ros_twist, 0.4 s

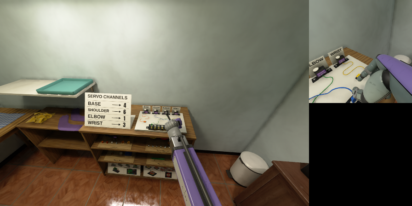R 706 229 94, 54 43 -72, 61 -80 -2, 1, tips 15 33 122, 16 64 123, 7 33 78, -8 29 72, -18 31 63. Base. Camera 41 196 705, 81 23 -55, 27 -96 0

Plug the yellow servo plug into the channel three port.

twist: {linear: {x: 0.072, y: -0.052, z: -0.014}, angular: {x: -0.05, y: 0.00, z: 1.40}}
gripper: {position: 0.004}
thumb: {thumb_x: 0.000, thumb_y: -0.003, thumb_z: 0.000}
index: {index_x: 0.000, index_y: 0.000, index_z: 0.000}
middle: {middle_x: 0.000, middle_y: 0.004, middle_z: 0.011}
ring: {ring_x: -0.002, ring_y: 0.003, ring_z: 0.006}
little: {little_x: -0.001, little_y: 0.003, little_z: 0.012}
cmd_vel: {linear: {x: 0.000, y: 0.000}, angular: {z: 0.000}}
